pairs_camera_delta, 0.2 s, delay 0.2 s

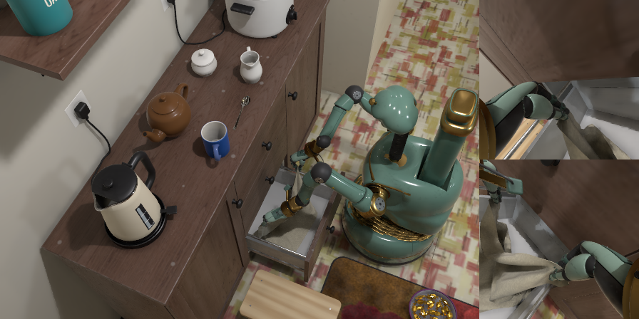R 243 41 2053, 8 65 75, -97 -13 22, 0, tips 12 34 106, 17 41 105, 2 39 106. L 105 250 1987, -27 42 86, 83 -35 43, 0, tips 11 -36 105, 19 -39 104, 3 -42 108. Camera 2068, -10 -54 -84

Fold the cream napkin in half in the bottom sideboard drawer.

R: position x=-8 y=-57 z=-27 rotation rx=+1.8 ry=-7.8 rz=+7.0 thumb thumb_x=+2 thumb_y=+15 thumb_z=-5 index index_x=-1 index_y=-9 index_z=-4 middle middle_x=+1 middle_y=-5 middle_z=-3 | L: position x=-2 y=-14 z=-21 thumb thumb_x=+3 thumb_y=-14 thumb_z=-4 index index_x=-2 index_y=+7 index_z=-3 middle middle_x=+1 middle_y=+8 middle_z=-4
